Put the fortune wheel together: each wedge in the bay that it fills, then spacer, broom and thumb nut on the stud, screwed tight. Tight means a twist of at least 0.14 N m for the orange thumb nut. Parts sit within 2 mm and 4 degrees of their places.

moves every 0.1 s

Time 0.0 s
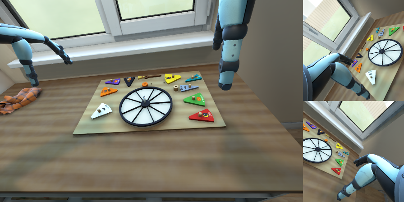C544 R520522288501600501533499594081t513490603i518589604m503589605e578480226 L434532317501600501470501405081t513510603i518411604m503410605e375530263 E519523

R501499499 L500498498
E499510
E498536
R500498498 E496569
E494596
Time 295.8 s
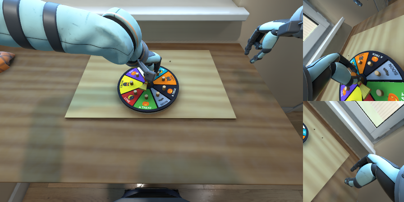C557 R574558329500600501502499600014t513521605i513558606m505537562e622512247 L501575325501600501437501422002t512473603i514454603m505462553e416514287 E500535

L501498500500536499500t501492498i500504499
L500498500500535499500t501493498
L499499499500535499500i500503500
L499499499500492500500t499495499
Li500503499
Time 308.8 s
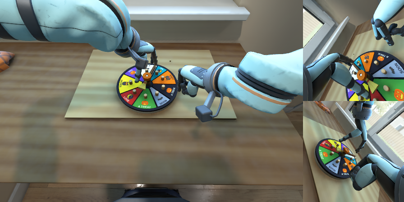C557 R522572308490598516458482589000t519538568i514544606m505537563e608511268 L497569327502600501445502416081t512509604i518414605m503413605e413512285 E500535

R496499498m500500499 L500499499t500488501i500512500m500512500
R494499498 L500500499i500510499m500512500
R494499499 L500500499t501494499i500511499m500512500
R494499499 L500500499t500496498i500505500m500505500
R495500499 L500500498t500493499i500505500m500505500
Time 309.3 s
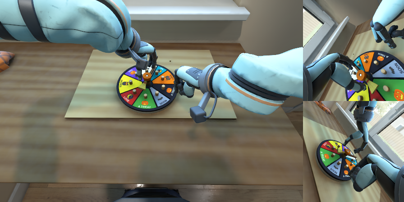C557 R520572307490598516458482589000t518537567i515540605m505536562e605510270 L497569327502600501445502416051t513495605i518431605m503431605e414512285 E500535

R495500498 L500501498t500499500i500503500m500502500
R495500498 Lt500499500i500502500
R494500499 L500500499t500496500
R494501499 L500500499i500502500m500501500
R495501499 L500501499t500498500i500500501
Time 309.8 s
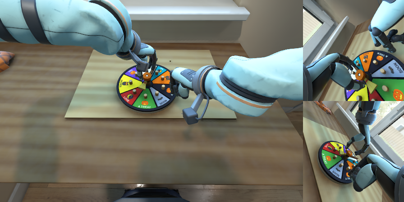C557 R517573307490598516458482589000t518537567i515540605m505536562e603511273 L497570327502600501445502416044t513490604i518434605m503433605e414512285 E500535

R495501499500499500500 Lt500498500i500501500
R495501499 L501500499i500499500
R495501499 L501501499
R496502499 L500501499
R496502499 L500500499
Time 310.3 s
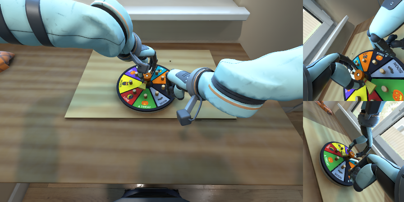C557 R514575307490598516458482589000t518537567i515540605m505536562e600511275 L498572327502600501445502416042t513488604i518434605m503434605e414513285 E500535

R495502499e493500505 L500500499
R495502499 L500501499
R496503499 L500501499
R497504499 L500502499
R498504500 L500501499
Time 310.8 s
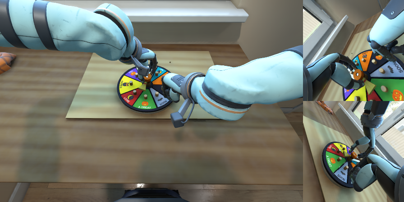C557 R510579307490598515457482588000t518537567i515540605m505536562e596513278 L496575326502600501446502416042t513488604i518434605m503434605e413515284 E500535

R497504500 L500501499
R497503499 L500501499
R498503499
R499504499 L500500498500499501500
R499504499 L500500499
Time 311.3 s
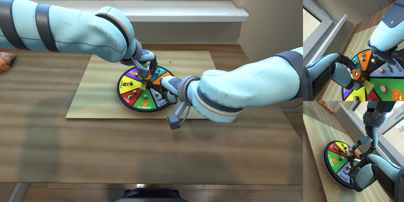C557 R509582307490598515456482588000t518537567i515540605m505536562e594515280 L496576326501600501447501415042t513488604i518434605m503434605e413515285 E500535

R498503499 L500500499
R498503498 L499501500
R499503498
R499502499 L500499499
R500500499499500499500 L500499498
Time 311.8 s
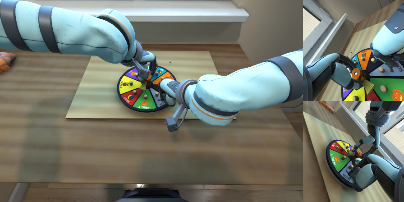C557 R508584307490598515456482588000t518537567i515540605m505536562e593517281 L495577326501600501447501415042t513488604i518434605m503434605e413516285 E500535

hold
R500499499500500500500
hold
hold
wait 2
L501498499
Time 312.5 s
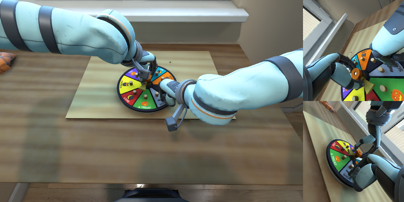C557 R508584307491598515456483588000t518537567i515540605m505536562e593516281 L495577326501600501447501415042t513488604i518434605m503434605e413516285 E500535

hold
hold
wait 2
R500500499
R500501499
R500502499
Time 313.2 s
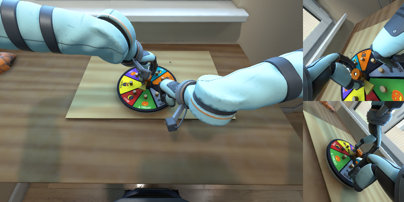C557 R508585307491598515456483588000t518537567i515540605m505536562e593517281 L496577326501600501447501415042t513488604i518434605m503434605e413516285 E500535

R500502499
R499502499
R499502499i500499500
R500502499
hold
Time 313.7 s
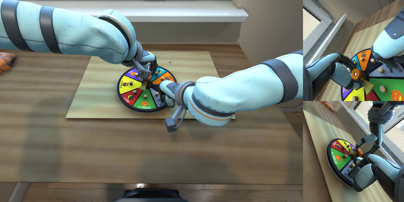C557 R508586307490598515456482588000t518537567i515540605m505536562e593518282 L496577326501600501447501415042t513488604i518434605m503434605e413516285 E500535

hold
Ri500501500
hold
R500501499
Ri500501500
hold
hold
R500501498
hold
Ri499501500
R500502499
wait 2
Lt500498500i500502500m500502500
Lt500495500i500505500m500505500
hold
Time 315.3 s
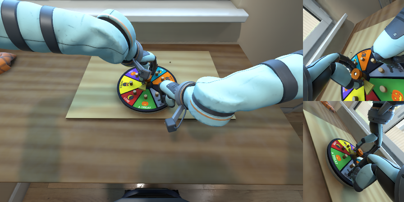C557 R508586307490598515456482588000t518537567i515539604m505536562e593518282 L496577327501600501447501415037t513486604i518436605m503437605e413516285 E500535

Ri499502500 Lt500495500i500505500m500505500
R500501499 Lt500496500i500505500m500505500
Lt500496500i500505500m500505500
Lt500496500i500505500m500505500
Lt500496500i500505500m500505500
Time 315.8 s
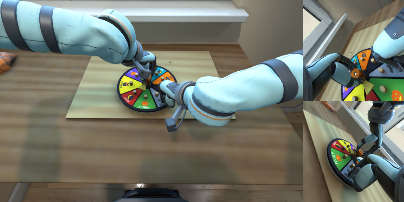C557 R508586307490598515456482588000t518537567i515539604m505536562e593518282 L496577326501600501447501415025t513481605i518443605m503444605e413516285 E500535

Lt500501500i500505500m500505500
Lt500493498i500504499m500502499
R500502498i499503500 Lt501482495i500510497m500505498
Lt502472490i499515494m501507496
R500501499i499503500 Li499515494m501508496
Ri499503500 Lt502473491i499516494m501510496
R500502499i499503500 Lt502474491
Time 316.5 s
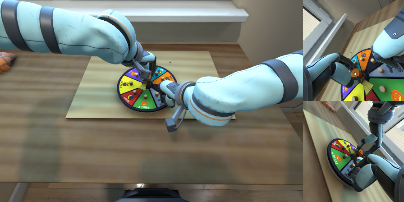C557 R508586307490598515456482588000t518537567i515539604m505536562e593518282 L496577326501600501447501415021t513479604i518446605m504445605e413516285 E500535

Ri499503500
Ri499504500
Ri499504500
Ri499505501 L500499500501502500500
Ri499505501 L500499500501503500500
Ri499506501 L500499499500504500500
Ri499506501 L500499499500504500500
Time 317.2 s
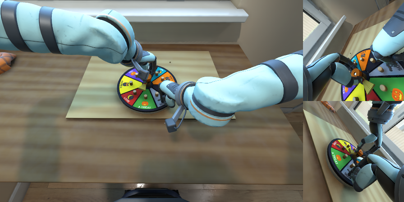C557 R508586307490598515456482588000t518537567i515540604m505536562e593518282 L496577327501600501443502418020t514479604i518446605m504445605e413517285 E500535

Ri499507501 L500499499500504500500
Ri498507501 L500499499500504500500
R500501500i498508501 L500499499500504499500
Ri498508501 L500499499500504499500
Ri498509501 L500499499500505500500
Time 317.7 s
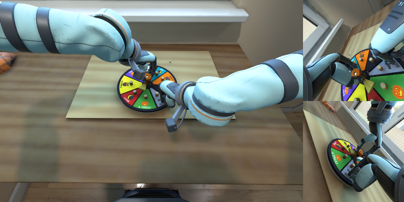C557 R509586307490598515456483588000t518537567i514540604m505536562e593518282 L496577327502600501437502422020t515478604i518446605m504446605e411518285 E500535

L500499499500505500500
Ri498510502 L500499499500503500500t498474490
L500499499500502500500
Ri498509501
Ri498509501 L500499499500502500500
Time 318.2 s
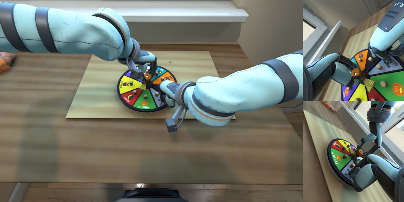C557 R509586307490598515456482588000t518537567i514543605m505536562e593518282 L496577326502600501434502425020t516478604i518445605m503446605e411519285 E500535

Ri498508501
L500499499500502500500
Ri499507501 Lt496475491
Ri499506500 L500499499500502500500
Ri499506500
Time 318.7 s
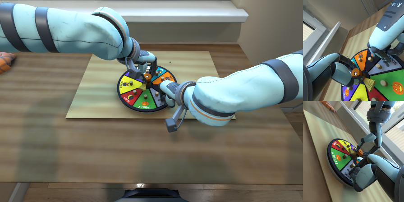C557 R508586307490598515456482588000t518537567i514544606m505536562e593518282 L496577326502600501432501427020t516478604i518445605m503446605e411519285 E500535

Ri499506500 L500498499500502500500
Ri499505500 L500499499500500500500
Ri499505500 Lt495475490
Ri499505500
Ri499505500
Ri499504500
Ri499504500
Ri499504500 Lt494475490
Ri499504500
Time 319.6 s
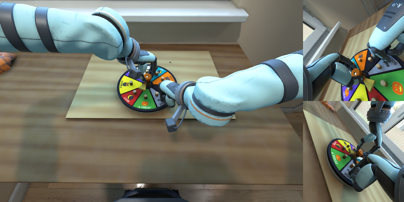C557 R508586307490598515456482588000t518537567i514543605m505536562e593518282 L496577326502600501432501426020t516478604i518445605m503446605e411519285 E500535

Ri499504500
Ri499504500
R500502499i499504500
Ri499503500
Ri499503500
Ri499503500 Lt493475490
Ri499503500
Ri499503500
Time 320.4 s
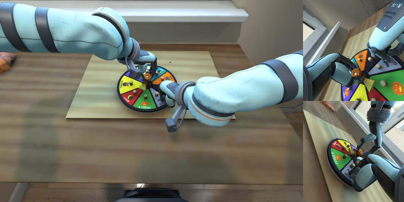C557 R508586307490598515456482588000t518537567i514543605m505536562e593518282 L496577326502600501432501426020t515478604i518445605m503445605e411519285 E500535

Ri499503500
Ri499503500
Ri499502500
hold
Lt496476491
Lt496488497i500508498m500505499
Lt500501500i500499500m500500501
Lm500499500
Lt500501500i500498500m500498500
Ri500502500 Lt499502500i500498500m500498499
Ri500502500 Lt499503500i500497500m500497500
Ri500502500 Lt498509500i500491500m500491500
Ri499502500 Lt498509500i500491500m500490500
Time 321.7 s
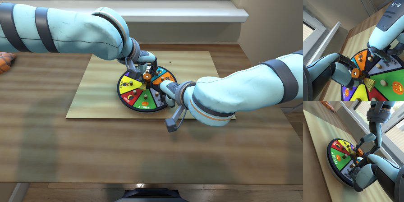C557 R508586307490598515456482588000t518537567i514543605m505536562e593518282 L496577326502600500432501427031t515483604i518440605m503440606e410519285 E500535

Ri499502500 Lt498506500
hold
hold
Li500499500
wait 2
R500501499
R500499499 L500496499
R500496499i499503500 L500494499
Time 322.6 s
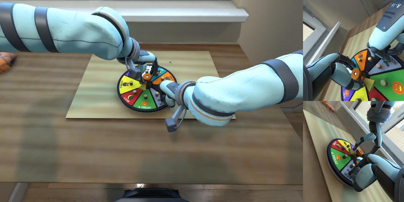C557 R508586307491598515456483588000t518537567i514542605m505536562e593518282 L496576326502600500432501427044t513490604i518433605m503433605e410519285 E500535

R499492499500501500500i499503500 L500491499
R499488499499502500500i500501500 L500489499
R500485499499503499500i500499500 L499486499500499500500
R501483499499503499500i500499500 L499483499
R506480498498504499500 L497482498500499500500
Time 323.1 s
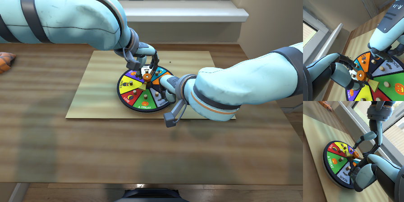C557 R509580307492599514460484590000t518537567i514540605m505536562e593513280 L495570326502600501433502426044t513490604i518433605m503432605e410516283 E500535

R513478497498504499500 L493482499
R524478496498505499500 L484481503500498500500
R533479495497506499500 L475481506t500502500i500497500m500497500
R535480494497506498500 L468484507500498500500t500508500i500492500m500492500
R535481494497506498500 L464487507500498500500t500513500i500487500m500487500
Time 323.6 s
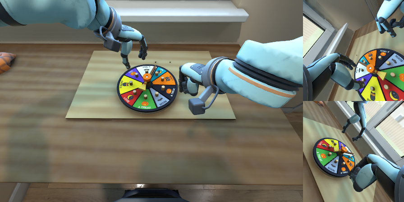C557 R522569305495599510469489594000t518537567i514540605m505536562e605508268 L485561329502600501435502424049t513491605i518430605m503430605e402513278 E500535

R536482496497507498500 L465488506500498500500t500511500
R536483498497507498500 L467490505500498501500
R536486500496507498500 L468492504500498501500
R536488502496506498500 L469493504
R533490503497505498500 L472493504500499500500
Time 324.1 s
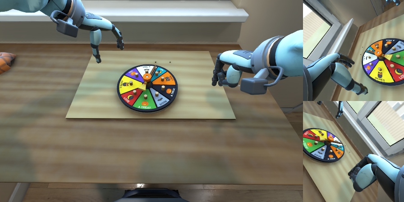C557 R542561305498600504480496598000t518537567i514540605m505536562e618510252 L466556332502600501437502422071t513502605i518419605m503419605e392514270 E500535

R530491503498505498500 L475494504500498500500e491500491
R525493502498505498500 L479496504
R520495502499504499500 L483497502
R515497503499502499500 L486499501
R511498503499502499500 L490499500500499500500
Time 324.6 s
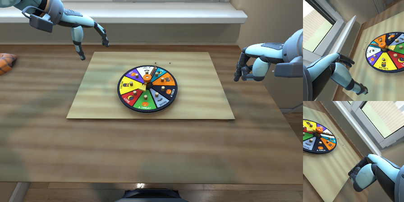C556 R555559307500600501487499599000t518537567i514540605m505536562e623513244 L456556335502600501438502421071t513503605i518419605m503419605e387516266 E500535

R509498502 L493499499
R506497501500501499500 L496499498
R503498499
R501498499
hold
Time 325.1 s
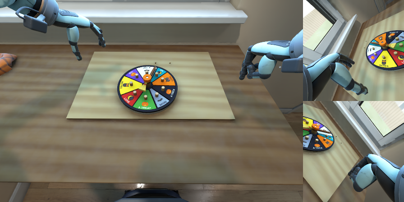C556 R558559308501600500489500599000t518537567i514540605m505536562e624513243 L454556334502600501439502421071t513503605i518419605m503419605e386516264 E500535

hold
hold
Rt500501506i499507502m500500503 L499498499
Rt498494524i499523504m499503518
Rt496474536i501534503m498521536
R500499499t495454530i502537499m498541538
